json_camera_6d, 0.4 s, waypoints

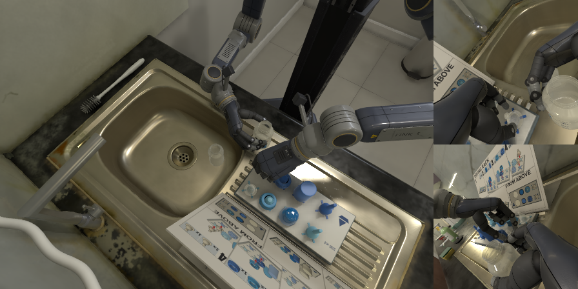R 139 -29 691, 92 39 7, -34 86 -38, 47, tips 15 12 124, 21 73 126, 4 76 125, -13 79 121, -28 74 109. L 138 58 659, 2 35 94, 95 -30 9, 14, tips 15 -26 124, 15 -68 126, 6 -44 74, -10 -40 66, -21 -39 59. Base. Camera 835, -4 -41 -91
{"right": {"position": [0.139, -0.029, 0.691], "rotation": [0.210, -0.321, -0.923, -0.336, 0.863, -0.377], "gripper": 0.047, "thumb": [0.015, 0.012, 0.124], "index": [0.021, 0.073, 0.126], "middle": [0.004, 0.076, 0.125], "ring": [-0.013, 0.079, 0.121], "little": [-0.028, 0.074, 0.109]}, "left": {"position": [0.138, 0.058, 0.659], "rotation": [-0.314, -0.886, 0.340, 0.949, -0.301, 0.092], "gripper": 0.014, "thumb": [0.015, -0.026, 0.124], "index": [0.015, -0.068, 0.126], "middle": [0.006, -0.044, 0.074], "ring": [-0.010, -0.040, 0.066], "little": [-0.021, -0.039, 0.059]}, "base": [0.000, 0.000, 0.000]}

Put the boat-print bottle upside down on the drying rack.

{"right": {"position": [0.137, -0.033, 0.686], "rotation": [0.208, -0.320, -0.924, -0.336, 0.864, -0.375], "gripper": 0.032, "thumb": [0.017, 0.036, 0.121], "index": [0.020, 0.059, 0.122], "middle": [0.004, 0.068, 0.123], "ring": [-0.013, 0.077, 0.121], "little": [-0.027, 0.073, 0.109]}, "left": {"position": [0.137, 0.053, 0.648], "rotation": [-0.314, -0.886, 0.340, 0.949, -0.301, 0.092], "gripper": 0.048, "thumb": [0.015, -0.001, 0.124], "index": [0.015, -0.093, 0.126], "middle": [0.006, -0.044, 0.073], "ring": [-0.010, -0.040, 0.066], "little": [-0.021, -0.040, 0.059]}, "base": [0.000, 0.000, 0.000]}
